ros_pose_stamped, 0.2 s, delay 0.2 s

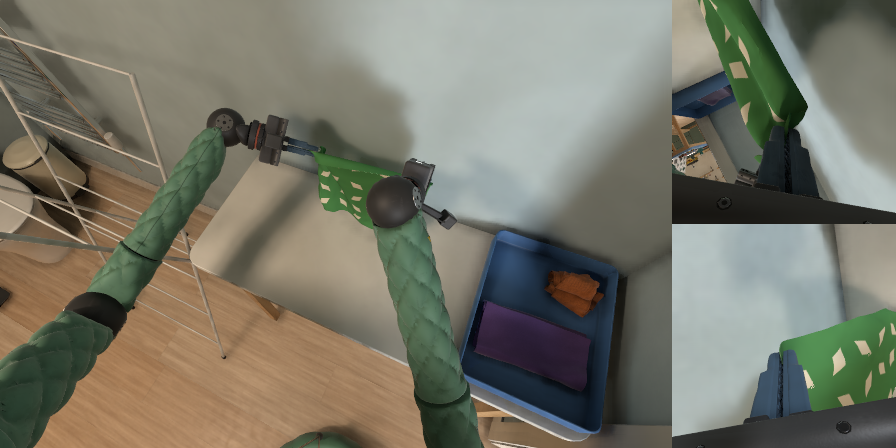R 825 22 328, 75 -9 -65, -65 -1 -76, 2. L 837 304 296, 30 -89 -35, 77 1 64, 2. Base. Camera 368 -44 953, 41 27 -87, 43 -90 -8
right_pose: {position: {x: 0.8246, y: 0.0216, z: 0.3280}, orientation: {x: -0.631, y: 0.654, z: -0.324, w: 0.263}}
right_gripper: {position: 0.0018}
left_pose: {position: {x: 0.8374, y: 0.3038, z: 0.2955}, orientation: {x: 0.690, y: 0.445, z: -0.137, w: 0.555}}
left_gripper: {position: 0.0023}
base: {forward: 0.0000, left: 0.0000, turn_left: 0.000}

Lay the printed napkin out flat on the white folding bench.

right_pose: {position: {x: 0.8344, y: 0.0210, z: 0.2912}, orientation: {x: -0.625, y: 0.650, z: -0.336, w: 0.273}}
right_gripper: {position: 0.0022}
left_pose: {position: {x: 0.8470, y: 0.3038, z: 0.2636}, orientation: {x: 0.694, y: 0.465, z: -0.112, w: 0.538}}
left_gripper: {position: 0.0047}
base: {forward: -0.0001, left: 0.0000, turn_left: 0.000}
